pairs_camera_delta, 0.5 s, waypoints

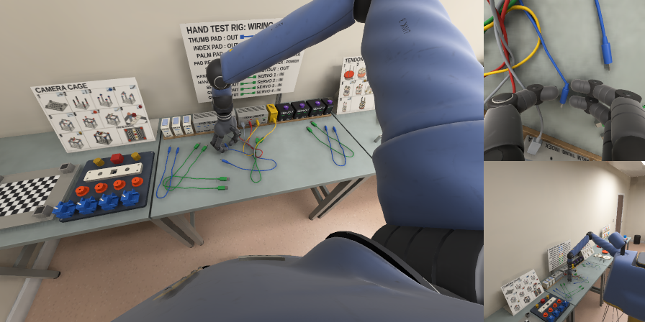R -72 -74 816, 0 61 79, -78 50 -39, 18, tips 0 -21 159, 15 20 160, -15 19 160. Base. Head -12 52. Camera 612, 0 -61 -79

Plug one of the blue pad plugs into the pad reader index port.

position x=+0 y=+7 z=+8 rotation rx=+0.1 ry=+0.0 rz=+0.1 thumb thumb_x=+0 thumb_y=+0 thumb_z=+0 index index_x=+0 index_y=-1 index_z=+0 middle middle_x=+0 middle_y=-1 middle_z=+0 | base forward=+0 left=+0 turn_left=+0.0
